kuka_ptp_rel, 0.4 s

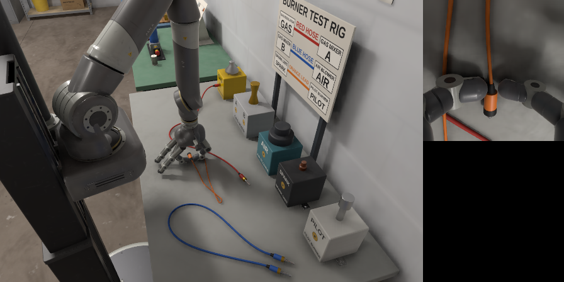R joints -16 42 5 137 -46 4 -109, 365 122 6, -3 0 -100, -99 14 3, 10, tips 0 -19 158, 30 124 157, 0 15 160, -30 124 157. Torso joints 879. Base. Camera 60 -673 804, 34 69 -64, 89 -46 -2

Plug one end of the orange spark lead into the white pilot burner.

GRIP(0.0)
SET_thumb({thumb_x 0.0, thumb_y 4.5, thumb_z 0.4})
SET_middle({middle_x 0.0, middle_y -5.7, middle_z 0.1})
